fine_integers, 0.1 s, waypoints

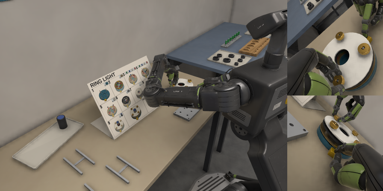R 411 -97 842, 26 18 -95, 77 55 32, 0, tips 33 78 94, 29 110 121, 5 40 64, -10 38 59, -22 38 55. L 536 63 904, 0 0 -100, -24 97 0, 13, tips 17 -33 124, 24 -63 126, 4 -59 124, -10 -44 56, -22 -42 51. Base. Camera -379 850 1614, 71 -44 -55, -54 -84 -2
41051,-9658,84237,13612,26336,4278,0,3313,7812,9421,2901,11048,12088,542,4049,6421,-981,3764,5852,-2207,3765,5473,53595,6311,90418,3827,-31149,3,1290,1683,-3322,12417,2376,-6310,12573,376,-5915,12427,-988,-4354,5554,-2187,-4199,5070,0,0,0

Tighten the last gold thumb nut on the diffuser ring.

41020,-9676,83687,13707,26529,3858,0,3271,7785,9495,2915,10544,12259,541,4050,6422,-977,3799,5919,-2189,3768,5463,53580,6301,90413,3813,-31175,86,54,1674,-3208,12419,2413,-6414,12574,397,-6023,12435,-996,-4375,5534,-2157,-4205,5083,8,-58,-1
